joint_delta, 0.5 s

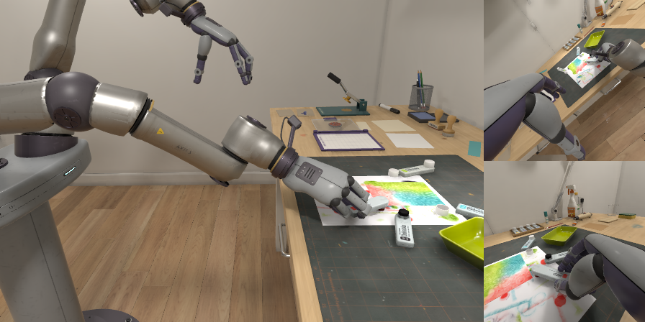R joints -11 82 52 -117 32 162, 855 -37 793, 57 36 -74, 66 -74 15, 19, tips 17 33 136, 24 65 137, 5 71 138, -11 28 79. L joints -16 17 115 -63 29 62, 544 189 1002, 0 0 -100, -100 0 0, 106, tips 17 12 136, 28 -115 137, 6 -116 138, -18 -116 134. Camera 752 -622 1130, -18 90 -39, 98 18 -3

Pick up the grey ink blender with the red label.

R487420675483574549485t500509498i500498500m500492497r500500492 L500500500499500500500
